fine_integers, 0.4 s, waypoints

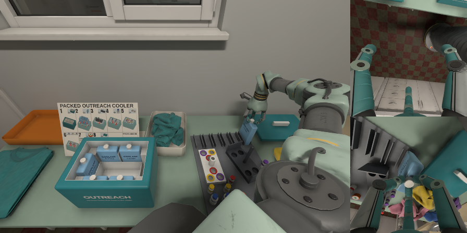R 304 -757 173, -5 -8 -100, -54 -83 9, 19, tips 0 -17 147, 16 9 147, -15 9 147. L 411 464 542, 0 0 -100, 0 -100 0, 142, tips 0 82 147, 71 -41 147, -71 -41 147. Base. Head -38 41. Camera 90 -53 730, 59 -46 -66, -62 -79 0
30382,-75722,17319,29258,-8672,-418,1938,0,-1697,14704,1609,946,14725,-1503,885,14734,41140,46373,54229,31414,1,-29,14210,0,8199,14658,7108,-4104,14653,-7109,-4102,14654,0,0,0,-6650,7199

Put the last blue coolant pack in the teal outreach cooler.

30320,-75738,17767,29259,-8673,-422,127,0,39,13682,-768,-458,13120,842,-443,13106,41137,46355,54235,31399,0,-33,14210,0,8199,14658,7109,-4104,14653,-7109,-4102,14654,-14,11,2,-6621,7196
